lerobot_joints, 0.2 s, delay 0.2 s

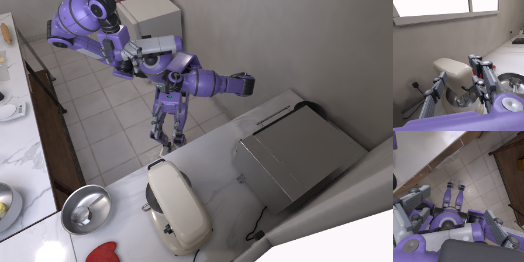R joints 170 58 -75 90 -35 115 -94, 349 -12 1396, -3 0 -100, 0 -100 0, 128. L joints 109 100 -44 140 44 -81 -101, 596 244 1318, 98 12 -14, 12 -99 0, 60. Torso joints 391. Camera 1006 457 1969, -56 -12 -82, -22 98 1
{"right_j1.pos": 169.7, "right_j2.pos": 57.6, "right_j3.pos": -75.2, "right_j4.pos": 90.2, "right_j5.pos": -35.3, "right_j6.pos": 115.4, "right_j7.pos": -94.4, "right_grip.pos": 100, "left_j1.pos": 108.8, "left_j2.pos": 100.2, "left_j3.pos": -43.7, "left_j4.pos": 139.7, "left_j5.pos": 43.7, "left_j6.pos": -80.6, "left_j7.pos": -101.1, "left_grip.pos": 47, "t1.pos": 391.4}

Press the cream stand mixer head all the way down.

{"done": true}
